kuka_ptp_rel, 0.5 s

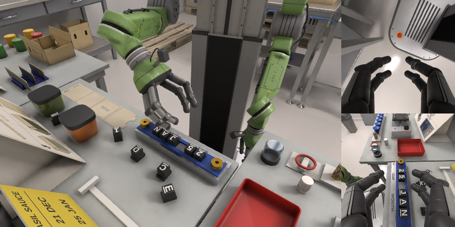R joints -4 -59 95 66 77 -99 52, 421 10 977, 21 74 -64, 97 -26 2, 60, tips 19 -38 147, 18 38 147, -18 38 147, -18 -38 147. L joints -4 -60 44 64 15 -56 40, 126 194 577, 0 0 -100, -93 -36 0, 30, tips 18 23 147, 18 -23 146, -18 -23 146, -18 23 146. Torso joints 728. Base. Camera 802 169 1317, -70 -34 -64, -41 91 -3

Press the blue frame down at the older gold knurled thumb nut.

END
